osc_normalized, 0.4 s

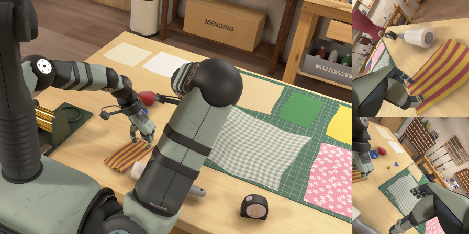R 545 -138 208, 0 0 -100, 100 0 0, 81, tips 13 -10 103, 18 89 104, 3 90 105, -11 90 102. L 602 52 15, 7 8 -99, 4 100 8, 21, tips 13 -15 104, 13 -62 105, 6 -36 62, -8 -33 55. Camera -358 -436 967, 73 29 -61, 43 -90 9

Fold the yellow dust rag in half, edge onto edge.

[0.000, 0.000, 0.000, 0.000, 0.000, 0.000, -1.00, 0.000, 0.000, 0.000, 0.000, 0.000, 0.000, 0.000, 0.000, 0.000, 0.000, 0.000, 0.000, -0.024, 0.029, -0.014, -0.078, 0.015, 0.022, 0.41, 0.000, 0.000, 0.000, -0.003, -0.008, 0.006, 0.000, 0.000, 0.000, 0.000, 0.000, 0.000]
